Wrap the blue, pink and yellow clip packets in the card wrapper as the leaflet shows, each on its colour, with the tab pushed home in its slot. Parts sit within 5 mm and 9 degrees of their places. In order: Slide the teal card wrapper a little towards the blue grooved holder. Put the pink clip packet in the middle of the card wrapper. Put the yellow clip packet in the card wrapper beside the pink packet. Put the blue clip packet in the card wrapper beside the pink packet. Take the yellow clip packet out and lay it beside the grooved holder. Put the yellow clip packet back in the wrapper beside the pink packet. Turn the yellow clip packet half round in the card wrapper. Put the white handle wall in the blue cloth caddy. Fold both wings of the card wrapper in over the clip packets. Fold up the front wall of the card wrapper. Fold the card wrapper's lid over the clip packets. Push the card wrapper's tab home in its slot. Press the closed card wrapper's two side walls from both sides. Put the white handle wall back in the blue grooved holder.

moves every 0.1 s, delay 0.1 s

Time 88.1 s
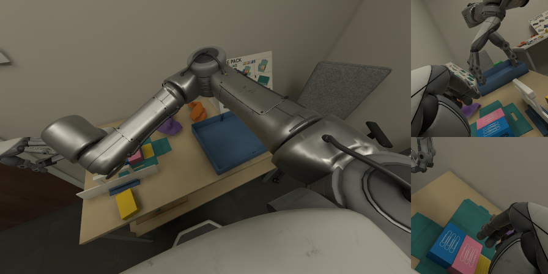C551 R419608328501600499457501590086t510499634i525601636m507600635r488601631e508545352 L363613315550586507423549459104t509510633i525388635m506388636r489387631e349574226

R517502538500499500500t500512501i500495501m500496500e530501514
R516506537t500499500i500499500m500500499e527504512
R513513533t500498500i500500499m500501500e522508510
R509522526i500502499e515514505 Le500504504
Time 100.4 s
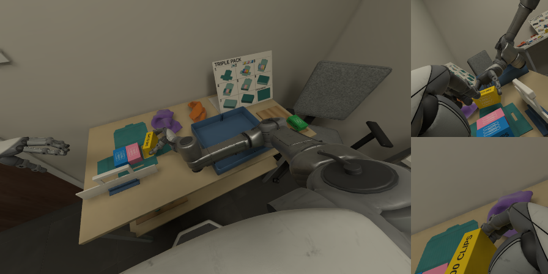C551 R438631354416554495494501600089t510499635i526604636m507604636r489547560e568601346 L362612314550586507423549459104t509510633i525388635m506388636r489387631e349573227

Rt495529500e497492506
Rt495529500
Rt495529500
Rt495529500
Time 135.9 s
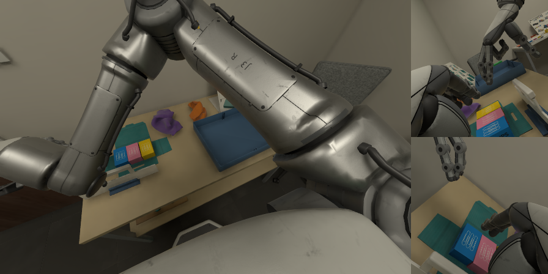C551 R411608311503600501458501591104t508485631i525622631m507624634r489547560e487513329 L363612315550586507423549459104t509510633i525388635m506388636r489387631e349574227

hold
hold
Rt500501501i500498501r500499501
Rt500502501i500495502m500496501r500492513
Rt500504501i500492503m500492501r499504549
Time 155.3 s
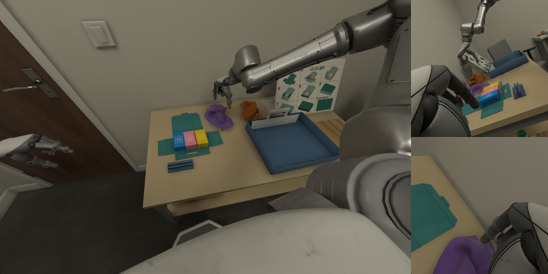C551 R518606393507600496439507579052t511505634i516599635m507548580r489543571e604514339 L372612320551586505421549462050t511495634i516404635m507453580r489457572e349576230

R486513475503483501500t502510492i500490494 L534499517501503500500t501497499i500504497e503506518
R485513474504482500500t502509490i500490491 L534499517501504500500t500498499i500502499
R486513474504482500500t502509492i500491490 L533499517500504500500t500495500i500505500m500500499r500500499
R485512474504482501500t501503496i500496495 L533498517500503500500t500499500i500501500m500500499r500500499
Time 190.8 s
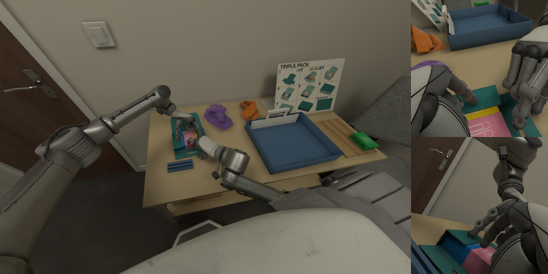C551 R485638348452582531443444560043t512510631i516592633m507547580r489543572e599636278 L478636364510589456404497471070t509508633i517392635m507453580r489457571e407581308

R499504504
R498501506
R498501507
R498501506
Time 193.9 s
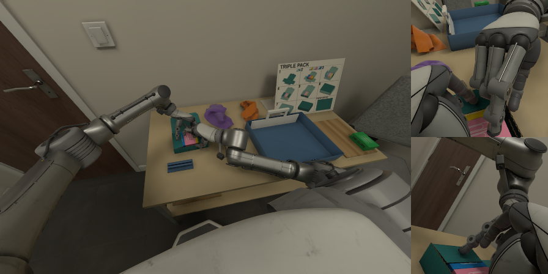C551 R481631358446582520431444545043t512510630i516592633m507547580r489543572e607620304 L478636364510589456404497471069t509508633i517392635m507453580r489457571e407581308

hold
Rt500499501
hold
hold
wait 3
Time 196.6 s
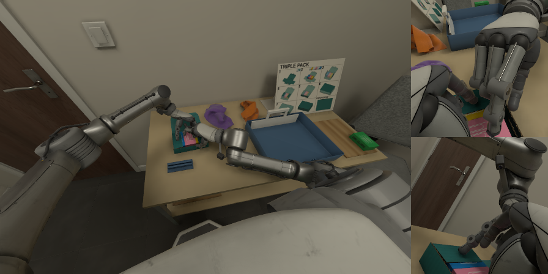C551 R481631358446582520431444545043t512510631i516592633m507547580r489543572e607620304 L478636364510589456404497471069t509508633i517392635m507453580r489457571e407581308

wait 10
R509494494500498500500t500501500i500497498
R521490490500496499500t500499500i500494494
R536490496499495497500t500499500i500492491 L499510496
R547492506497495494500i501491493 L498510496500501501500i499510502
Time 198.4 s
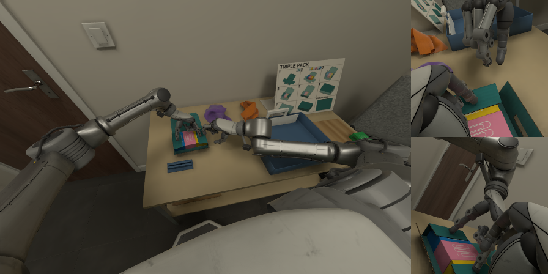C551 R508628361454588510421454540034t513514630i517581624m507547580r489543571e631578312 L477636364507595469404497471069t509508633i517392635m507453580r489457571e399580305

R517501549495500486500i500498500 L498510491518500506500
R505502552496502485500t501504496 L498510492517500505500
R495502553496503484500 L499510492517500505500
R488502552496503483500t500502499 L499511492517499506500
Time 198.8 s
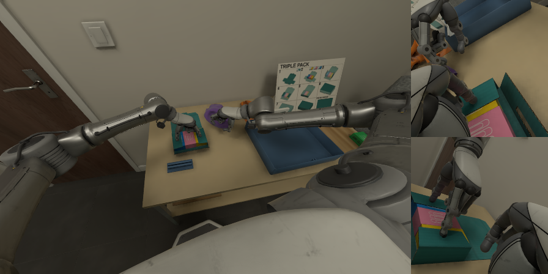C551 R515629382473596504414474543028t514519623i517579624m507547580r489543571e622557331 L478637363500600496404499471069t509507633i516392635m507453580r489457571e391580300

R478503549496505485500t501503500e455494542 L499511492518499506500
R468505545496509487500t500506500i501493498m500500498r500500499e451508539 L499512492518499506500i501510502
R461507541496512489500t500499500i500500499m500499500r500500501e447516536 L499512492518499506500
R456507538497512489500t500500499i500501500r500500501e442517533 L498512493518499505500i502510502
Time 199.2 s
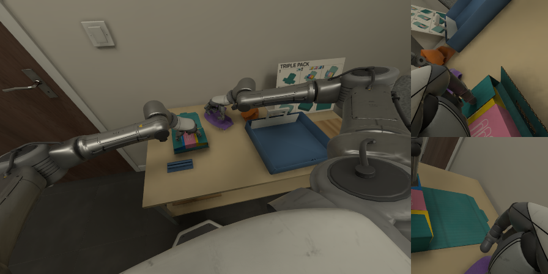C551 R507632402492600498415495553022t515523622i517575623m507548579r489543571e602557347 L478637362493597524404501471069t509507633i514392635m507453580r489457571e387586294

R453508535497512490500t500499500i499504501m500500501e437515530 L498512493518499505500i503510503
R452508533498512490500 L498512494518499505500
R458512528499510492500 L498512494518499505500i504510503
R466517521499507494500 L499512494517499504500i504509502
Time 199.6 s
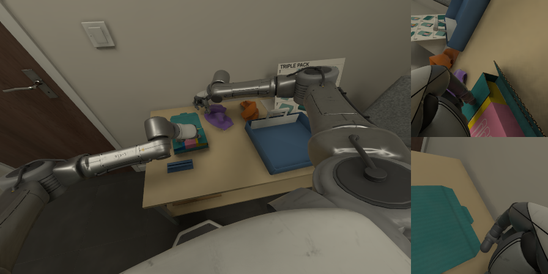C551 R489636417506600492425510566025t515522622i517579623m507547580r489543572e576562358 L478638361487586550404501472068t509507633i514393636m507453580r489457571e387598287

R476522513500505496500 L499511495511499502500i505507502
R484522506 Li505505502
R491516501 Li506503501
R496507499 Li506501501
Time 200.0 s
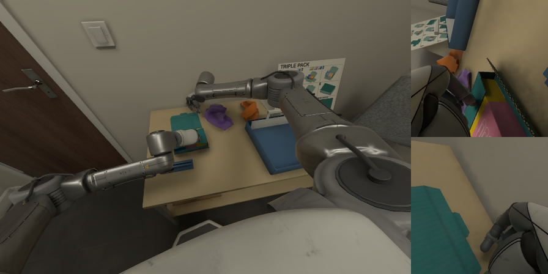C551 R481644423510599490430514570025t515522622i517579624m507547580r489543572e565567359 L478638361484577562404503472068t509508633i514395636m507453580r489457571e388603283

Li506500501
Lt500498501i507499501
Li507499500
Li507498500
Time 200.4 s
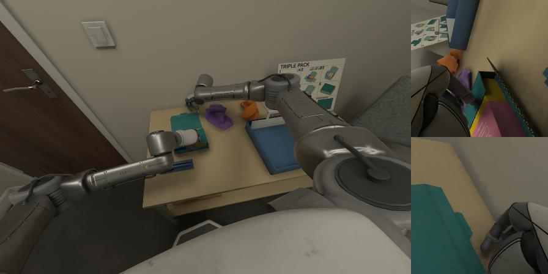C551 R481645423510599491430513570025t515522622i517579624m507547580r489543572e565568359 L478638361484577562404503472068t509507633i515393636m507453580r489457571e388603283

Lt500499500i507497500
R499500498 Li508496499
Li508495499
Li508495499
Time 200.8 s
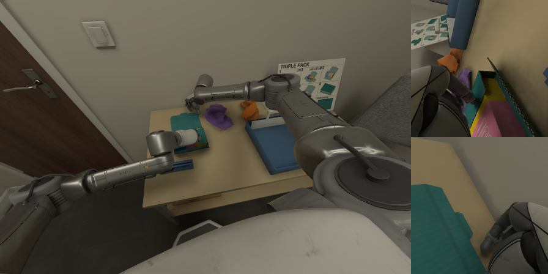C551 R481645422510599491430513570025t515522622i517579624m507547580r489543572e565568359 L478638361484577562404503471068t509507633i516392636m507453580r489457571e388603283

Li508494499
Li508493498
hold
R500500500
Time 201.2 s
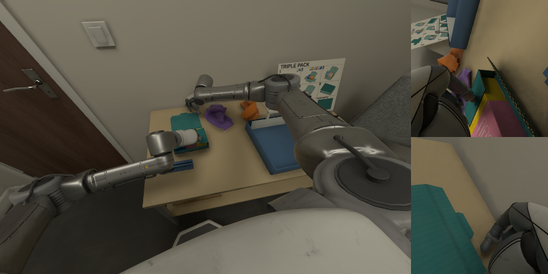C551 R481645422510599491430513570025t515522622i517579624m507547580r489543572e565568359 L478638361483577561404502471071t509508633i517389634m507453580r489457571e388603283

R500503500 Li507496499
R500506500
R501507499
R501504497
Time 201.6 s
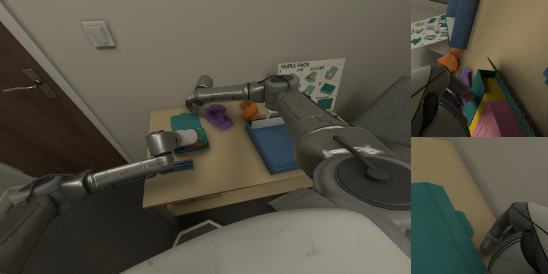C551 R481647423510599491430513570025t515522622i517579624m507547580r489543572e565569359 L478638361483577561404502471071t509508633i517389634m507453580r489457571e388603283

R502502495 Li507495499
R502502493
hold
R501503496 Li506499500
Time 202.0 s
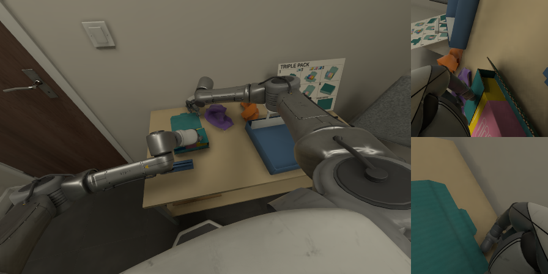C551 R481647421509599492430512570026t515522622i517581623m507547580r489543572e566569359 L478638361483577561404502471073t509508633i517384633m507453580r489457571e388603283

R500503497 Li506501501
Li505502501
R500502497i500497501 Li505503502
R500498497 Li505504502
R500492496 Li505505502
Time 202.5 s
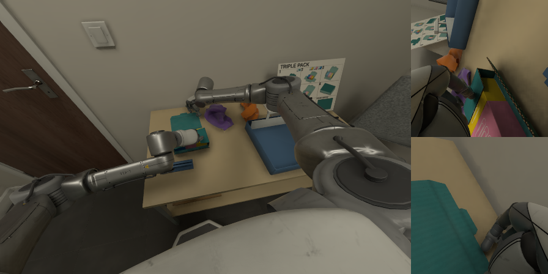C551 R481647421509599492430513570026t515522622i516581624m507547580r489543572e567569358 L478638361483577561404502471074t509508633i517384633m507453580r489457571e388603283

R500484495i501496500e502488502 Li505505502
R500476494i501495499 Li504506502
R501469490i501493498 Li504507503
R502465486499499500500
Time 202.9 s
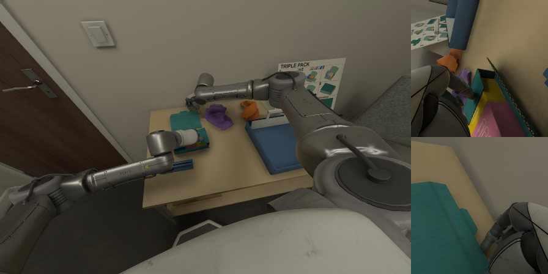C551 R482640420510599492430513571027t515522622i516583625m507547580r489543572e570563359 L478638361484577561404502472074t509509633i517384633m507453580r489457571e388603283

R503464481i502491497 Li504508503
R504467477i502490497 Li504508503
R504473476 L497509500499499500500i504508503
R504480478i502490497 Li503509503
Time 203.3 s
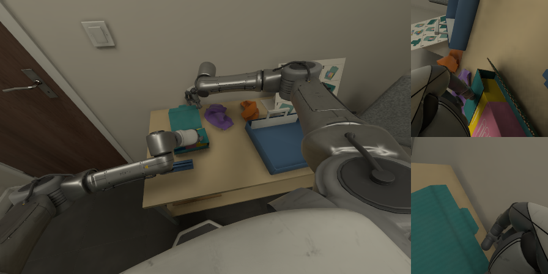C551 R483624412509599492430512570025t515522622i517580623m507547580r489543572e577556358 L478638361484577561404502472074t509509633i517385633m507453580r489457571e388603283

R503491486
R502499494i501494499 Li503510503
Ri500496500
Ri500497501 Li503511504
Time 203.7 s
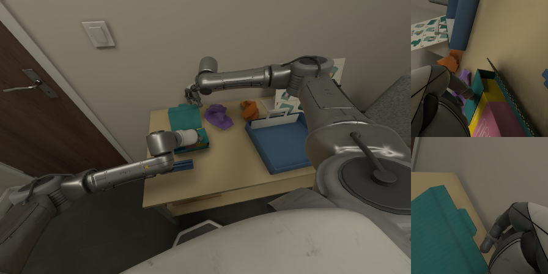C551 R484621409509599492429512570024t515522622i517576622m507547580r489543572e579554358 L478638361484577562404503472074t509509633i517385633m507453580r489457571e388603283

hold
Ri500498501 Li503512504
hold
R500503503499498499500i500498501
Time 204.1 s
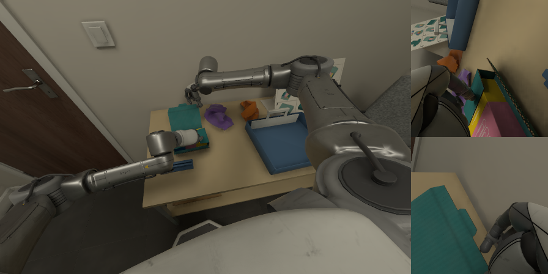C551 R484620409509599492429512570024t515522622i517578623m507547580r489543572e579554358 L478638361484577562404503472073t509509633i517387634m507453580r489457571e388603283

R496503513498495497500e482495505 Li503511504
R492504520497491495500 L496509500
R486507521496487494500i500502500 L495509500
R484513519496484493500i500503500 L495509499i503511503
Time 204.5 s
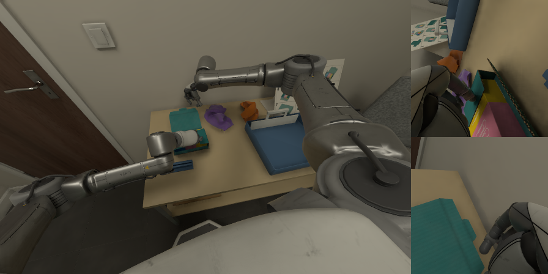C551 R482624415515598489424518562023t515522622i517576624m507547580r489543572e568554361 L478640361484577562404503472073t509509632i516387634m507453580r489457571e387604283

R482514518496483493500
R482518516496485493500i500502500
R481524516497489493500
R484530513499493493500 Li503512504
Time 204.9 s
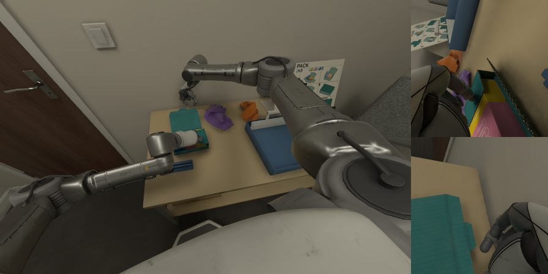C551 R475631422527595487414530542025t515522622i517579624m507547580r489543572e546559361 L478639360484577562404503472073t509509633i516387634m507453580r489457571e387604282

R489533507500497495500
R495530503501497497500 L496509500
R499524500502495500500
R501516498502492501500 Li504511503
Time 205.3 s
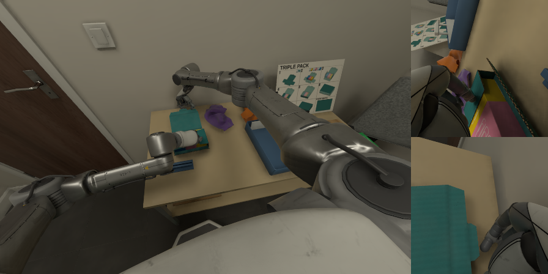C551 R472644425533593487414536536025t515522622i517579624m507547580r489543572e533567359 L478639360484577562404503472071t509508633i516389634m507453580r489457571e388604282

R503509496502488502500
R503504496502488506500 Li504510503
R504503497503492512500
R504504498503496516500
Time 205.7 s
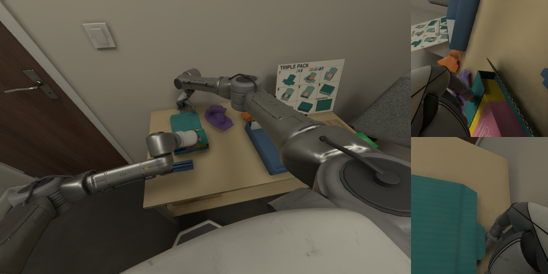C551 R472648425528596495407529523025t515522622i517579624m507547580r489543572e540570359 L478639360485577562404503472071t509508633i516389635m507453580r489457571e388604282

R504504499503497517500e533511501
R504504499502497516500
R503504498501496514500i500499499 Li504509502
R503502498501494513500i500498499
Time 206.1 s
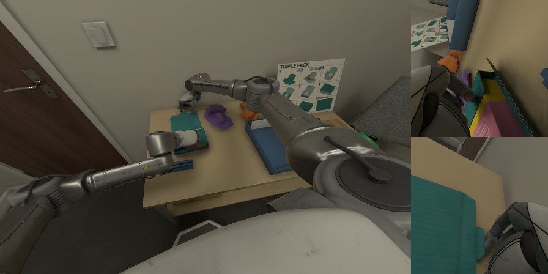C551 R472648424504600500402504518025t515523622i517581624m507547580r489543572e552573359 L478638361485577562404503472071t509508633i516389635m507453580r489457571e387603283

R503500497501491512500
R503500496500491510500i500497499 Li504510503
R503500494500494507500 Li504512503
R502500493500496502500t499497501i500496499 Li504513504
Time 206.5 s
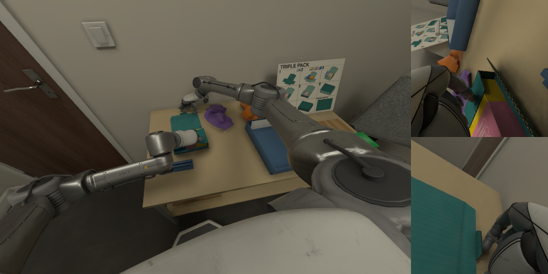C551 R472647424491600501401491507024t515524621i517581624m507547580r489543572e557577358 L478638361485577562404503472072t509508633i516389634m507453580r489457571e387603282

R501501494499498495500 Li504514504
R500502495499500490500
R499502495499500489500
R500502496500500491500
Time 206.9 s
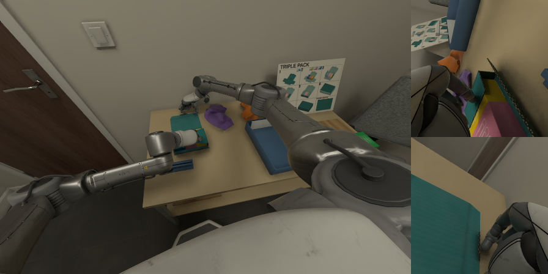C551 R473647422498600501400498506027t515521622i517581623m507547580r489543572e554575359 L478638360485577562404503472071t509509633i516390635m507453580r489457571e387603282

Rt500501500i500495500
Ri500497500
hold
Ri500499500
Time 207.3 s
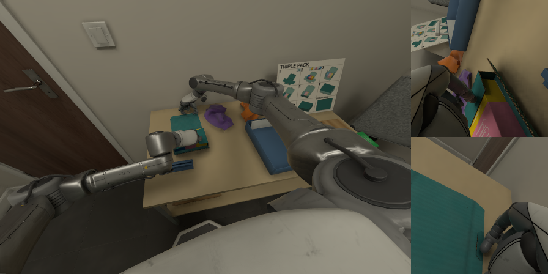C551 R473648422504600501400504505024t515522622i517577623m507547580r489543572e553574359 L478638361485577562404503472071t509509633i516390635m507453580r489457571e387603282

hold
R500502499499500499500i500500501
R500498500499501498500 Li505512503
R501490501500503498500i500501501
R503484503500507497500
R507481505499510495500i500501500e504483504
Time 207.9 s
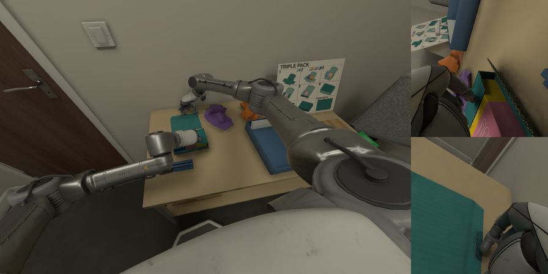C551 R474644422507600500401507510024t515522622i517578624m507547580r489543572e554571359 L478638360485577562404503472071t509509633i516390635m507453580r489457571e387603282

R511482506499512494500i500501500e504481504
R515486507499514494500
R518492507499515494500
R520501506498514495500
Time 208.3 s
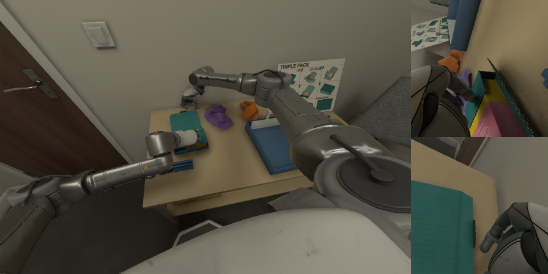C551 R479639425514599496405514527025t515522622i517579624m507547580r489543572e558565361 L478639361485577562404504472071t509509633i516390635m507453580r489457571e387604282

R517509505499512497500
R511516502500508499500
R505515500500504500500
R502509499
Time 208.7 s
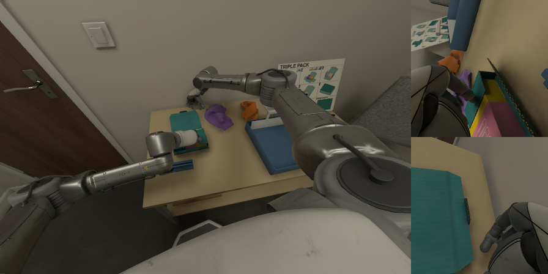C551 R486643427516598493410518540025t515522622i517579624m507547580r489543572e561567360 L478639361485577562404504472071t509509633i516390635m507453580r489457571e387604282

hold
hold
hold
hold
hold
hold
hold
hold
hold
hold
Li504512503
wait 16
R500504495
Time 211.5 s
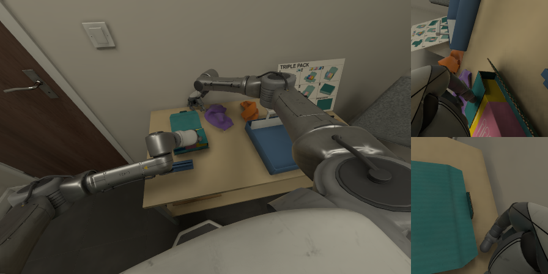C551 R486645427516598493411518541025t515522622i517579624m507547580r489543572e561567360 L478639361485577562404504472071t509509633i516390635m507453580r489457571e387604282

R501508490
R502504488
R503496488
R502484489e511487501
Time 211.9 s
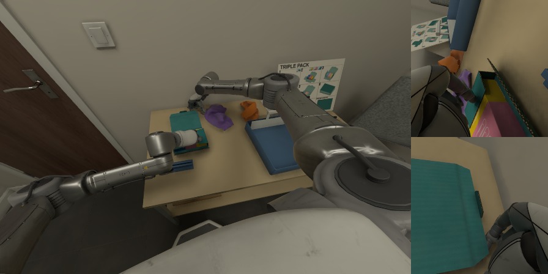C551 R487646423516598493411518541025t515522622i517579624m507547580r489543572e565567359 L478639360485577562404504472071t509509633i516390635m507453580r489457571e387604282

R501475490
R502469489 L497510501
R503466486500499499500
R505462481500498499500 L497510500502498502500
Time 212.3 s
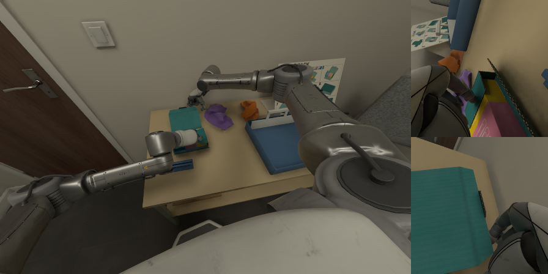C551 R488633418517598494410518541025t515522622i517579624m507547580r489543572e572558359 L478638361485577562404504472071t509509632i516390635m507453580r489457571e387603282

R506459474499497500500 L497510499506498503500
R508460466499496500500 L498510499508499504500
R510463461499495500500i500500499e526475492 L498509499509499504500
R511470456499495500500e527476490 L498509499509498503500
